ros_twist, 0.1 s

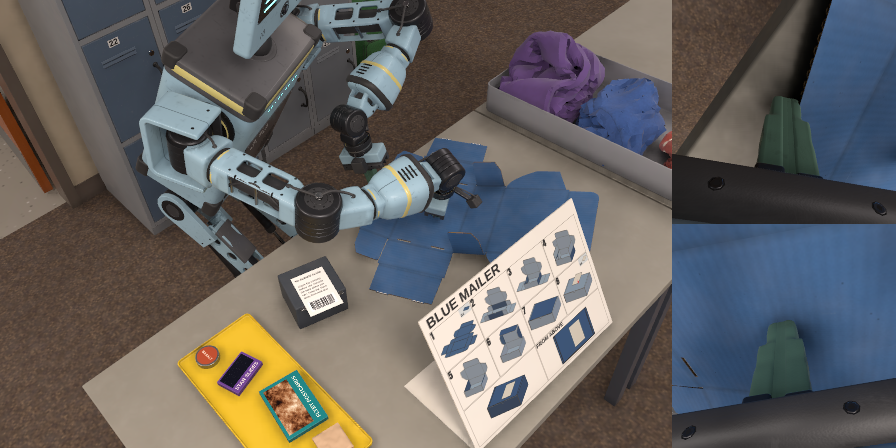R 561 -12 16, -15 28 -95, 4 -96 -29, 0. L 383 30 19, 29 1 -96, 96 3 29, 0. Base. Camera 881 -1136 1188, -33 61 -72, 92 39 -9

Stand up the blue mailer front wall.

right_twist: {linear: {x: 0.000, y: 0.000, z: 0.000}, angular: {x: 0.00, y: 0.00, z: 0.00}}
right_gripper: {position: 0.000}
left_twist: {linear: {x: 0.011, y: -0.002, z: 0.021}, angular: {x: 0.05, y: -0.44, z: -0.01}}
left_gripper: {position: 0.000}
cmd_vel: {linear: {x: 0.000, y: 0.000}, angular: {z: 0.00}}
